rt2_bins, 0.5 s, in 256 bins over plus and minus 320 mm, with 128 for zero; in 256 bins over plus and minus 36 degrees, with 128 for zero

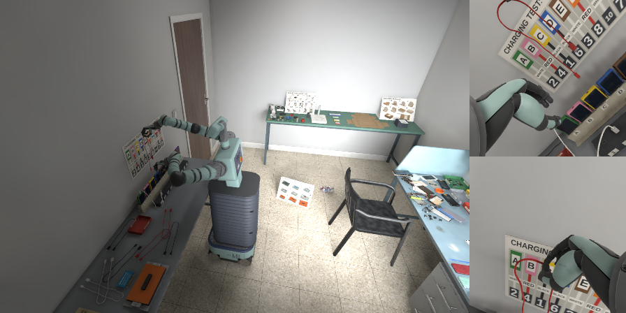R 643 115 1309, 24 60 -77, 97 -9 23, 0, tips 15 32 90, 16 43 91, 6 37 54. L 502 228 1103, 32 6 -95, -95 1 -32, 28, tips 13 -19 105, 18 -60 105, 4 -60 105. Base. Camera -360 1462 2147, 18 -81 -55, -98 -22 -1

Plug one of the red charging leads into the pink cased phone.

0 128 128 128 128 128 128 254 128 128 128 128 128 128 128 128 128 142 95 124 220 158 150 166 128 128 128 128 128 128 128 128 128 128 128 128
